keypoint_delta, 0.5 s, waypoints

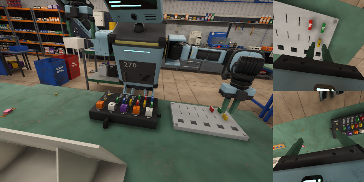R -272 36 673, 0 100 0, 99 0 -17, 110. L 438 305 465, 0 100 0, 99 0 -17, 24. Base. Camera 371, 2 44 90, 100 -6 0

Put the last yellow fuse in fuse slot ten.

L501512499497500500505500499 B500500500
